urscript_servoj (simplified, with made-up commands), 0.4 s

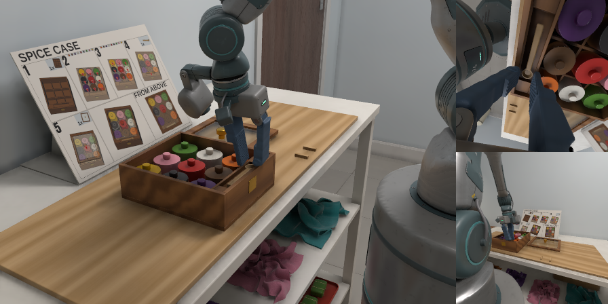R joints -35 18 124 -14 47 122, 376 186 892, -2 -23 -97, 98 21 -7, 24. Torso joints 107. Base. Camera -175 806 1270, 63 -66 -41, -72 -69 0
servoj([-0.6051, 0.3169, 2.1644, -0.2394, 0.8246, 2.1353])
rq_move(188)
set_torso([0.107])
set_base([0.000, 0.000, 0.0000])

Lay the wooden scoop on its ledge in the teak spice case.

servoj([-0.5918, 0.2686, 2.1528, -0.2290, 0.8648, 2.1080])
rq_move(149)
